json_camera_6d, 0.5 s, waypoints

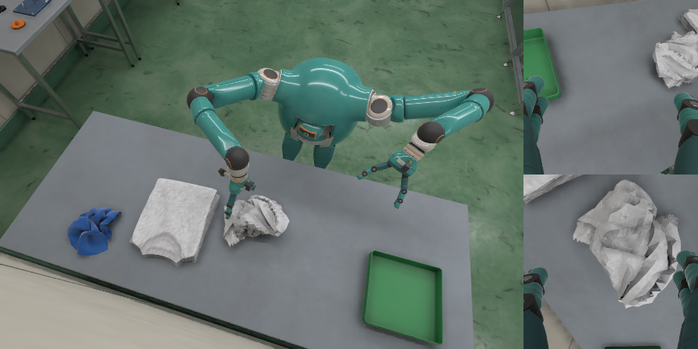R -80 95 1078, -3 61 79, 52 -67 54, 126, tips 0 -75 146, 12 74 147, -12 74 147. L 400 51 996, -52 76 39, -77 -61 18, 126, tips 0 75 145, 12 -74 147, -12 -74 147. Base. Camera 1218, 1 -47 -88
{"right": {"position": [-0.080, 0.095, 1.078], "rotation": [-0.855, -0.424, 0.299, 0.518, -0.667, 0.536], "gripper": 0.126, "thumb": [0.000, -0.075, 0.146], "index": [0.012, 0.074, 0.147], "middle": [-0.012, 0.074, 0.147]}, "left": {"position": [0.400, 0.051, 0.996], "rotation": [-0.380, 0.203, -0.902, -0.767, -0.615, 0.185], "gripper": 0.126, "thumb": [0.000, 0.075, 0.145], "index": [0.012, -0.074, 0.147], "middle": [-0.012, -0.074, 0.147]}, "base": [0.000, 0.000, 0.000]}

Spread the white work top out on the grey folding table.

{"right": {"position": [-0.079, 0.113, 1.096], "rotation": [-0.854, -0.424, 0.300, 0.519, -0.667, 0.535], "gripper": 0.123, "thumb": [0.000, -0.071, 0.146], "index": [0.012, 0.070, 0.147], "middle": [-0.012, 0.070, 0.147]}, "left": {"position": [0.400, 0.051, 0.995], "rotation": [-0.380, 0.203, -0.903, -0.767, -0.615, 0.184], "gripper": 0.126, "thumb": [0.000, 0.075, 0.145], "index": [0.012, -0.074, 0.147], "middle": [-0.012, -0.074, 0.147]}, "base": [0.000, 0.000, 0.000]}
